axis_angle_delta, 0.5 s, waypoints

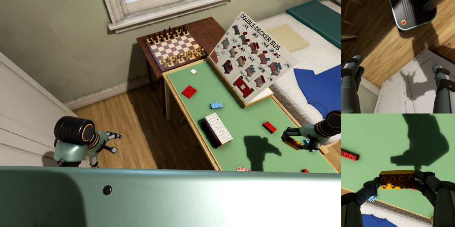R 334 -552 134, 0 0 -100, 58 81 0, 57, tips 0 -39 145, 12 36 146, -12 35 146. L 258 256 196, 0 0 -100, -93 36 1, 126, tips 0 75 145, 12 -74 147, -12 -74 147. Base. Camera 115 0 816, 46 1 -89, 2 -100 0

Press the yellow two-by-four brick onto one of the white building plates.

right position: 7.6 18.8 2.2; rotation: 0.02 0.00 1.00 33.6; gripper: 4.2; thumb: 0.0 3.2 -1.0; index: 0.0 -2.6 -0.7; middle: 0.0 -2.6 -0.7
left position: 0.0 0.0 0.0; rotation: -0.98 -0.20 -0.01 0.1
base: 0.0 0.0 0.0
